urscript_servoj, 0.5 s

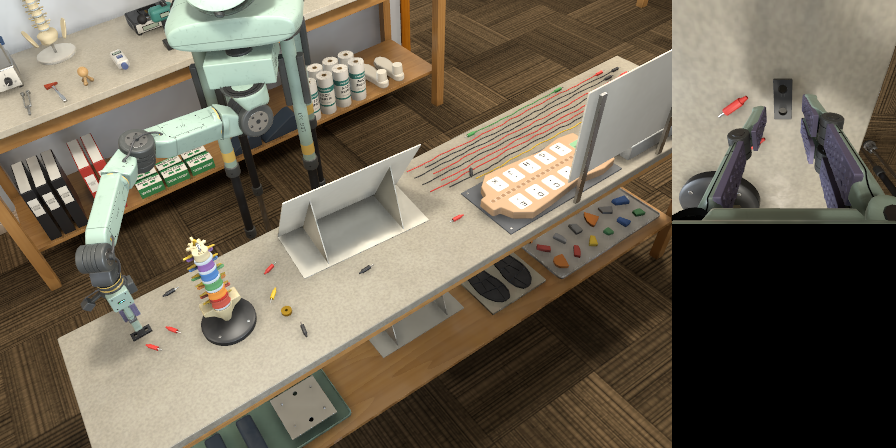R joints 57 102 -104 60 -73 84 58, 806 -309 825, 0 0 -100, -84 -55 0, 36. Torso joints 617. Base. Camera 1717 347 2039, -70 -7 -71, 2 99 -11
servoj([1.0012, 1.7730, -1.8157, 1.0528, -1.2681, 1.4615, 1.0037])
rq_move(178)
set_torso([0.617])
set_base([0.000, 0.000, 0.0000])

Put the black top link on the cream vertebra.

servoj([0.9982, 1.7240, -1.8434, 1.0586, -1.2964, 1.4108, 1.0104])
